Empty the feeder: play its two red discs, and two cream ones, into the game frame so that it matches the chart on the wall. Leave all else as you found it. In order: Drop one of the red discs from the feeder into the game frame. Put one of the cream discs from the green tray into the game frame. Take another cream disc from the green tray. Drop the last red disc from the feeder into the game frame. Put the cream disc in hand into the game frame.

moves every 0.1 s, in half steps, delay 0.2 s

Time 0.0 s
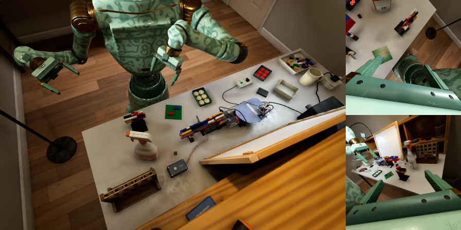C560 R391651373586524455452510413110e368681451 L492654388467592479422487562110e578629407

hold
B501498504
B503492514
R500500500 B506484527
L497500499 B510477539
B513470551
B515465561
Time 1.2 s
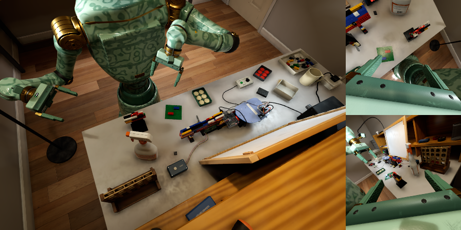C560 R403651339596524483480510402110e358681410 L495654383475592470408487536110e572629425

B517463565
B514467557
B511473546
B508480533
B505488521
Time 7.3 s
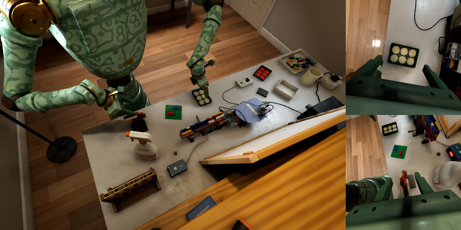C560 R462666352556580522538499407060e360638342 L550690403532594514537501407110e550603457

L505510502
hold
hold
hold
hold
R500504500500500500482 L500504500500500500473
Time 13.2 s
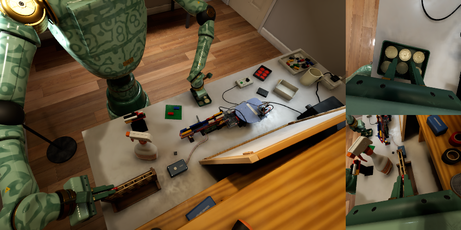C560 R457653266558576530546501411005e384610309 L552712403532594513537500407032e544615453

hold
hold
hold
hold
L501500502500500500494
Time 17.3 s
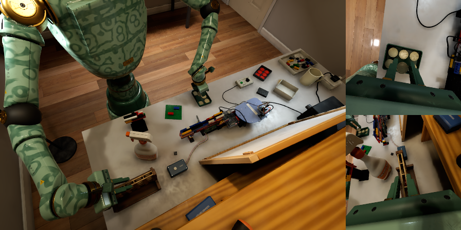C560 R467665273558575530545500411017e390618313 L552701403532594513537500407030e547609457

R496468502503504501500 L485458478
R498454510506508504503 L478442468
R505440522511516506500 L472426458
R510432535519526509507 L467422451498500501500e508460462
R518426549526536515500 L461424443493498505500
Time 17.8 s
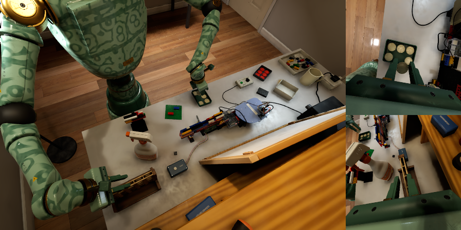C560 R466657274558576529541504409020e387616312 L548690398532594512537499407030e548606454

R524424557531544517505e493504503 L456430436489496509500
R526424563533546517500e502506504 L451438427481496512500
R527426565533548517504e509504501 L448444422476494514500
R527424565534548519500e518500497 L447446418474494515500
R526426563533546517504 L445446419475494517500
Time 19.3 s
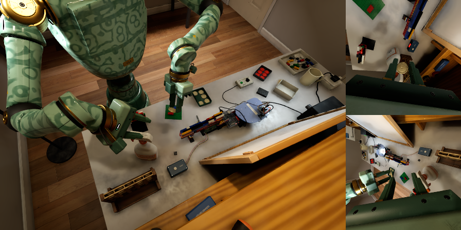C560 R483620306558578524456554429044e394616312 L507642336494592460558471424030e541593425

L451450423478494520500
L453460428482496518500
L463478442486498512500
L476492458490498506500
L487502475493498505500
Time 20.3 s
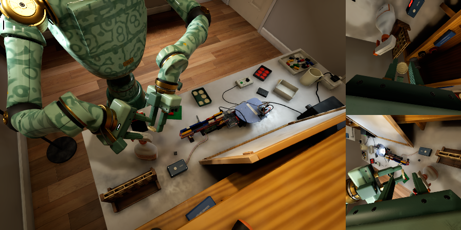C560 R483620306558578524456554429047e394616312 L490630310478578441568469434030e528596410

R501502502500500500486
R503504503500500500476
R506508504
R509512507500500500497
R512516508 L498500501
R511516506
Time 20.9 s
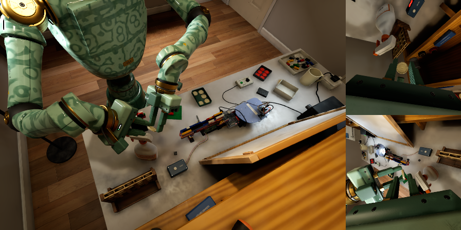C560 R484621306558578524456554429023e394617312 L490630310478578441568469434030e528596410

R511514506
R511512506
R509510505
R505508502
hold
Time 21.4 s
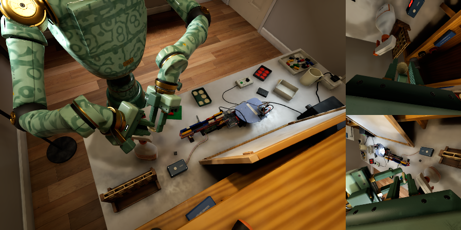C560 R487626308558578524456554429020e396619314 L490630310478578441568469434030e528596410

hold
R498498501499500498480
hold
hold
hold
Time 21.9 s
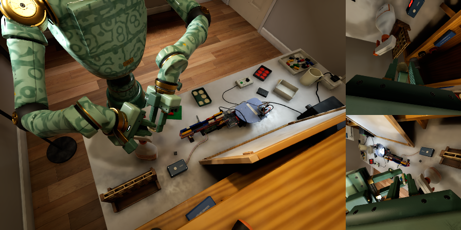C560 R488627308558578524456554429014e396620314 L490630310478578441568469434030e528596410

hold
hold
L501498502500500500514
hold
hold
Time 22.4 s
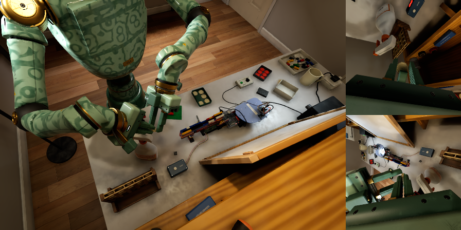C560 R488627308558578524456554429005e396620314 L490630310478578441568469434036e528596410

hold
R498496501 L500498504
R493492499e501502502 L504494509
R486488493500498500500 L510488520
R477486486497494499500 L519486531502502499500
R468494474491488495500 L527494545504504498506
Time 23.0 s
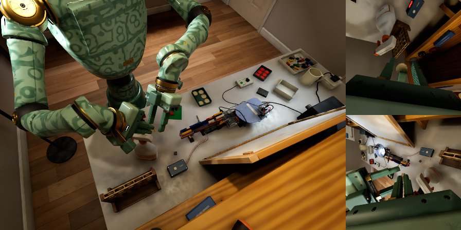C560 R487626308558578524456555428005e396620314 L491629312478578441568469434044e529596411

R460510460486478493500 L535508559506506498500
R453526448481470491500 L542524569510508498512
R450540441476466488500 L547540576514510498500
R450550436473462487500 L550550579514510498506
R449552434472462485500e464494502 L550554579514510497500
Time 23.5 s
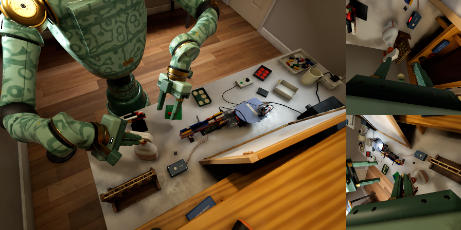C560 R477628298558577526474547416005e388617313 L500631326477581446565471429062e538596422

R449550434472462485500e472494501 L550556579514512497506
R446552433472460485500e478490498 L551556581516512498500
R446552433472460485500e485488495 L553556580516512498505
R449550434472462485500 L552554578514512498500
R454548441473464487500 L551556581514512498506
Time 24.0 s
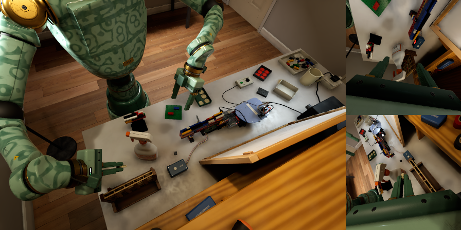C560 R462643280558576528513525404005e378615313 L514646347475588459557479420079e546600438

R462546449476468488500 L551554581514512498500
R476544462481476491500 L550552579514512498506
R491540478487484495500 L552552578514512498500
R503534492492490497500 L552552578514512498506
R512528504 L552552578513510499500
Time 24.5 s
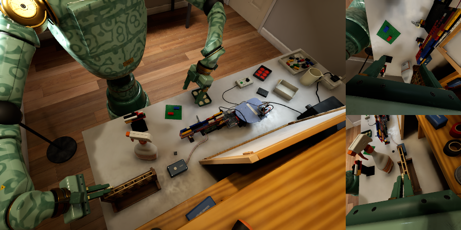C560 R452656266558576530542503409005e380612311 L528660368472592474547489412091e550603454

R514520507 L550554574513510499506
R511514506 L546558570511508500500
R506506504 L540560561508506499506
L536564555
L532566547502502499500
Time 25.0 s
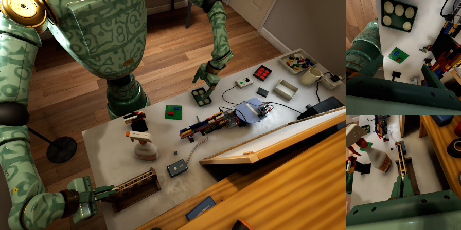C560 R455662267558576530545501411005e384614311 L542676388471595487538499408109e550606465

L530568542
L528566536
R500500500 L525558533
L518544527
L512528519
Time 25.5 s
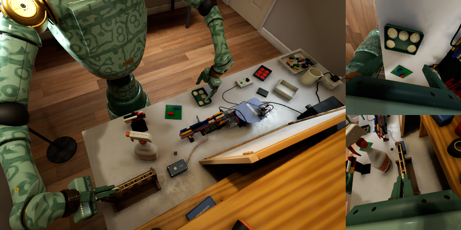C560 R455662267558576530545501411005e384614311 L550694400470595489537500407109e547613470

L508516510
L503506503
hold
hold
hold
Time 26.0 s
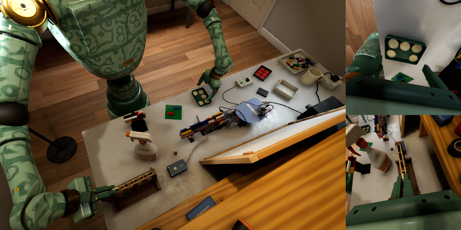C560 R455662267558576530545501411005e384614311 L553700404471595489537500407109e545616471

hold
L498498501
Le503492501
hold
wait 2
R504500505 L500502500499500498474
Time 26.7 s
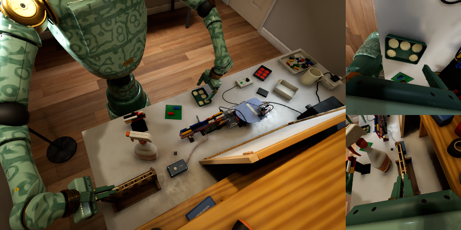C560 R455662267558576530545501411005e384614311 L552700404471595489537500407109e545615471

R509502507498500501500 L498506501499500498460
R511504506 L496512502500500500464
R511508506 L496518502500498500460
R509512505 L496522500500498500472
R503516503 L496524500500500500493
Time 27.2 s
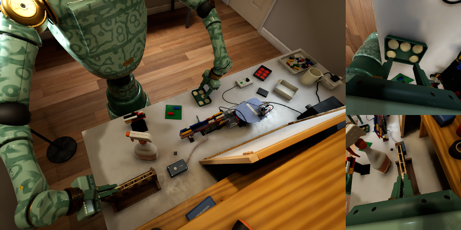C560 R457663268558576529545500411005e384615311 L552702404471595489537500407040e545615471

R500514500 L496522500
R500510500 L498520501
L498520501
R498502501 L498520501
R498500501 L498518501
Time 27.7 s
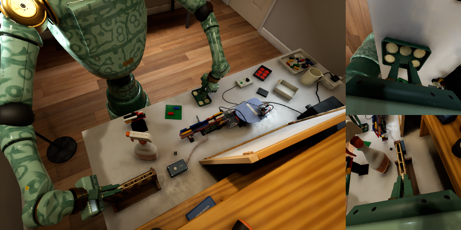C560 R458666268558576529545500411005e386616312 L551708404471595488537500407022e543619469

L500514500499498498500
L500510500
L500506500
L500504500
hold
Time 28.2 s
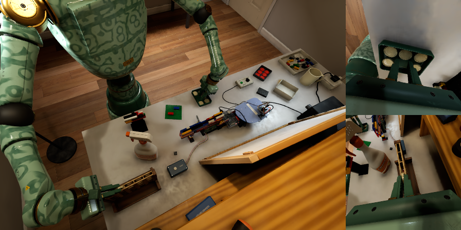C560 R458667269558576529545500411005e386616312 L551712404472595488538500408022e542621467

hold
hold
R500500500499500498512
hold
hold
hold
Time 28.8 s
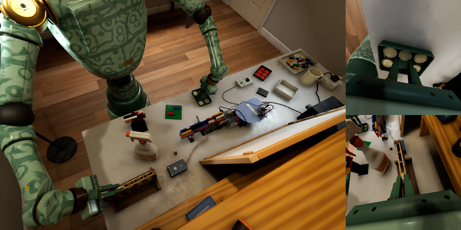C560 R458667268558576529545500411017e386616312 L551712404472595488538500408022e541621467

R498494501 L501498502500500500510
R496488502
R486478502
R468470507 L498500501
R459470521501500502503e446500510
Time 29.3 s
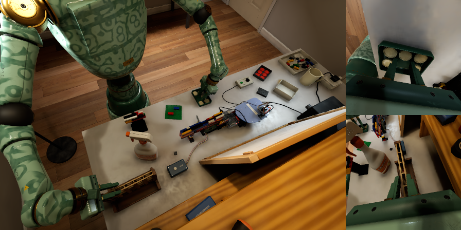C560 R458666268558576529545500411017e385616312 L551712404472595488538500408032e542621467

R457480544
R464492565500500500507
R470504584500502500500
R475512597501502502504
R480516599e436512544
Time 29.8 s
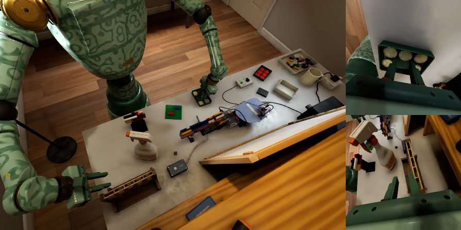C560 R448660277558577528544499410027e369616316 L551712404472595488538500408032e542621467

R487516599501500502504e445514544
R491516599501502502500e453512543 L503500501
R496516601501502502504e458512541 L506500504501500502500
R501516601501502502500e469516539 L509500505
R507518601501502502505e479520537 L509500505
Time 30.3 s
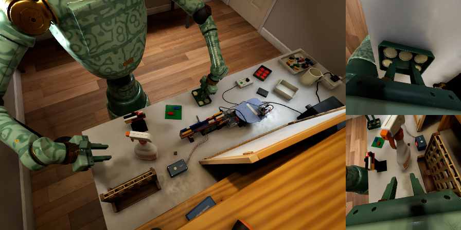C560 R444664302557578526542499409035e352619328 L551712404472595488538500408032e541621467

R513516599e489522535 L510498504
R520514600501500502504e498528531 L508498503
R527514601499502503500 L507500501
R534516598499502503504 L505500502
R539516594
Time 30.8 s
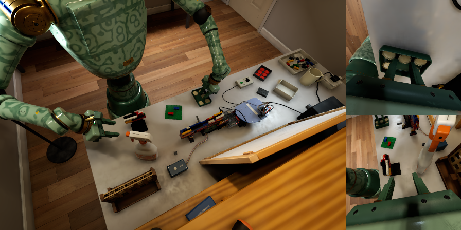C560 R447668329556579525540500409048e347625338 L554712405471595488538500408032e542621466

R542514580500502500504
R546514563e546548527
R550514542500500500504e553544519
R552510522e555534508
R541504509
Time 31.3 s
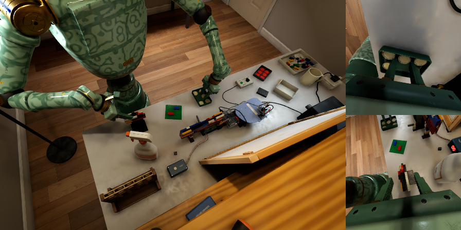C560 R458673352556580523539499408056e355637345 L554712405471595488538500408032e542621466

R519500503
hold
hold
hold
hold
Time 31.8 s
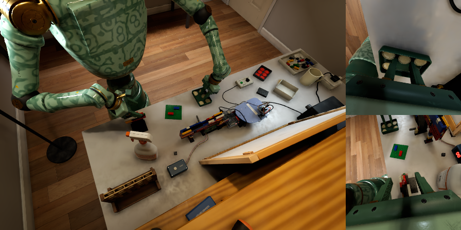C560 R466674355556580523539499408060e364642345 L554712405471595488538500408032e542621466

L500500500500500500494
hold
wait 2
R501500502500500500482 L500498500500500500493
R501502502 L500494500500500500504
R503506501500502500466 L498486501
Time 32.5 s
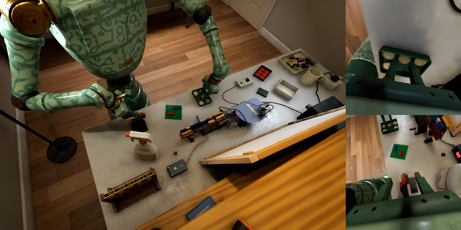C560 R466674355556580523539499408060e364642345 L554713405471595488538500408031e542621466

R505512502 L498474501
R507516506501502502493 L498466501
R509518505 L498462501
R510518502500502500500 L501464502
R505520502 L500472500
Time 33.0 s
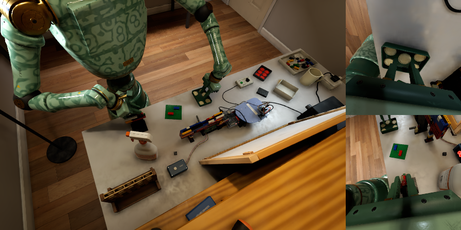C560 R467677356556580523538500407017e365643347 L554708405472595488538500408030e543619469

R503520503500502500500 L498480501
R501520502
R500518500
R500512500 L500500500
R500508500
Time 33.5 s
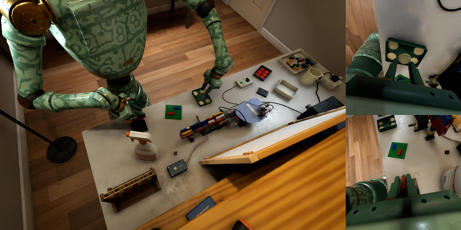C560 R469682356556580522536500407017e366644349 L554701405471595488538500408030e545616472

hold
hold
R500498500500500500483
hold
hold
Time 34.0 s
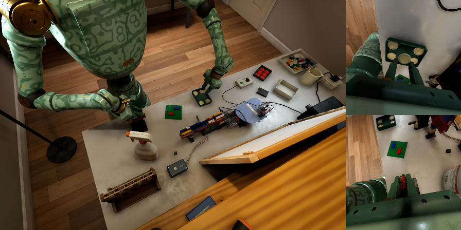C560 R469684356556580522537500407017e366645350 L554701405471595488538500408030e545616471

R498500501
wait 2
R500494500
R500486500
R500470500
R496458500
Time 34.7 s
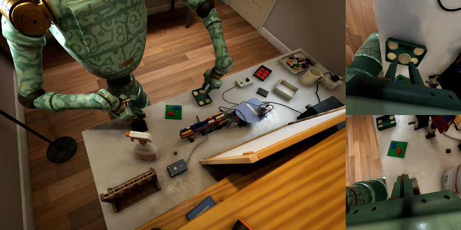C560 R469684356556580522536500407005e366645350 L554701405471595488538500408030e545616471

R478450489
R458448476e463472479
R448454459502498499500
R445464440
R447476418502498499500
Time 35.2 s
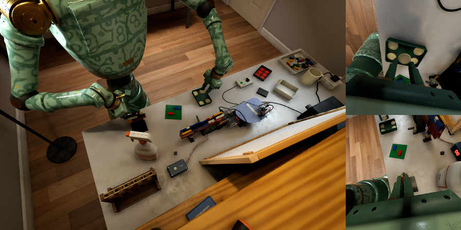C560 R464673354556580522536500407005e362640345 L554701405471595488538500408030e545616471

R449484402501496497500e454446473
R452486394501496497500e466452475
R456486393501496497500e476456473
R463484394e490462470
R469482394499498498500
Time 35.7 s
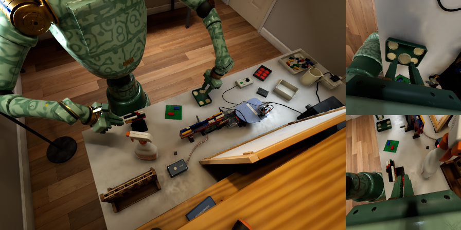C560 R450666331557579524539501408005e349627337 L554701405471595488538500408030e545616471

R476480395499498498500
R482480395499498498500
R488480399501496497500
R495480398
R500478396499498498500
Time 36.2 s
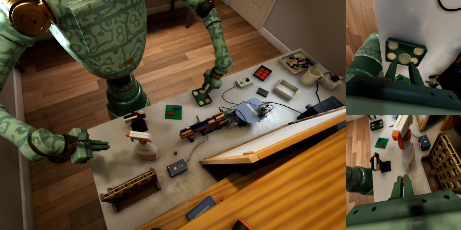C560 R442661303557578527541501409005e350618328 L554701405471595488538500408030e545616471

R506480398499498498500
R513484406499498498500
R522490417
R536500442498500501500
R548510465
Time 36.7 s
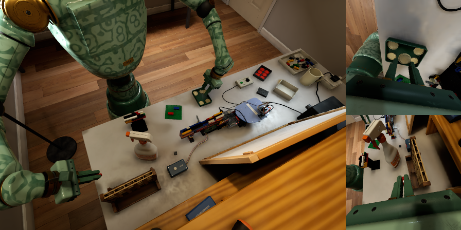C560 R442656276558576530545501410005e365613316 L554701405471595488538500408030e545616471

R557518487498500501500
R558522504
R541520509
R518512506
R504506505
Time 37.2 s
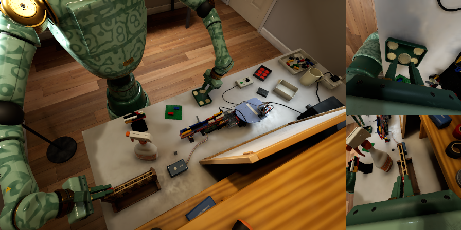C560 R455659267558576530545501411005e382613311 L554701405471595488538500408030e545616471

R501502502
hold
hold
R503500503
R507502506e508510503
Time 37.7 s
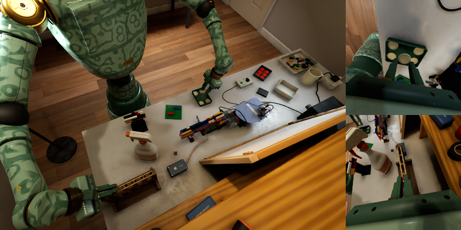C560 R457661268558576530545500411005e384614311 L554701405471595488538500408030e545616471

R511506506
R512510508
R509512505
R503514501
R500514500
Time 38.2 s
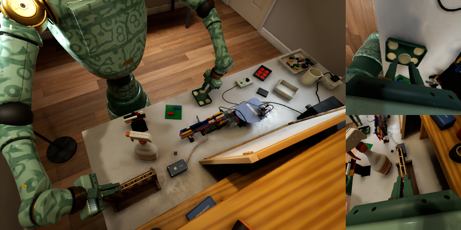C560 R460662269558576530545500411005e386615312 L554701405471595488538500408030e545616471

R498510501
hold
R498500501
hold
R500500500
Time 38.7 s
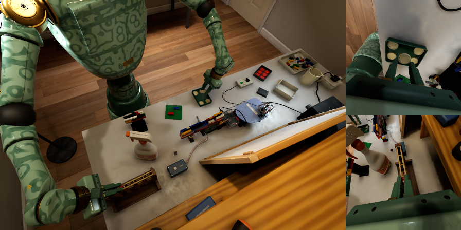C560 R460665269558576530545500411005e387616312 L554701405471595488538500408030e545616471

hold
R501500502499500498512
hold
R498498501500500500500
hold
L500498500
R498492501 L496490495
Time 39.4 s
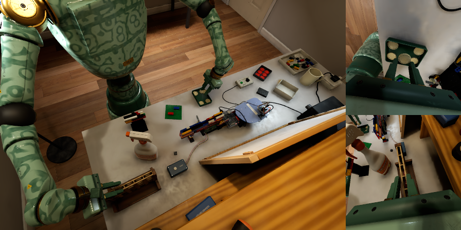C560 R460665269558576529545500411017e387617312 L554701405471595488538500408030e545616471

R498482501 L491478489
R497468503503502501500 L483458481
R499456509507506501503 L477442471
R507444521517514504500 L471428460
R515436537528522506507 L463422453499500503500e517468482
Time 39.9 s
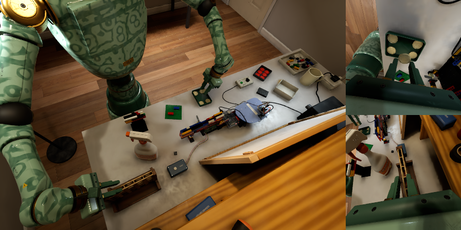C560 R460660270558576530544502410019e385615312 L552695402472595488538500408030e546614472

R525432550537530506500 L458424446495498504500
R534432562542536508504 L454430441492498506500
R538432566548538511500e503520512 L450438432488496507500
R539430568550538512504 L448442426486492508500
R538430566550536512500 L445446423484492509500
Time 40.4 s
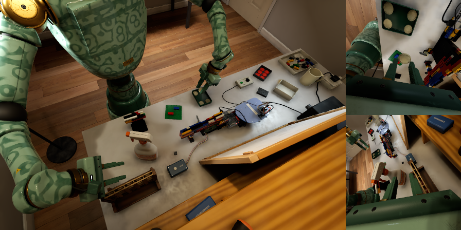C560 R466643282562569536518531407031e381615312 L541675387470594483540497408030e549607468

R538434566549534514504 L445446423482492509500
R539440562547530513500 L445446423482492509500
R536450556541526511504 L446446423482492509500
R532468547531518507500e529522514 L446448423482492509500
R527484534519512505500e527520513 L446446423482492509500
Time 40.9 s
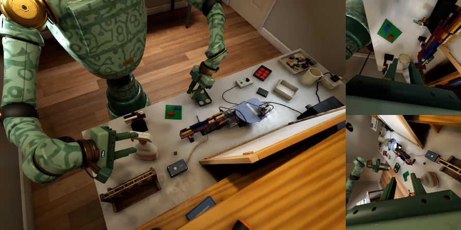C560 R477626299568559543485569429043e385620315 L527661366464587467547487413030e549606458

R519498520510506502500 L446446423482492509500
R511504511 L445446423482490509500
L445446425482490509500
R501500502500500500503 L447444424482492509500
L446444423482494509500
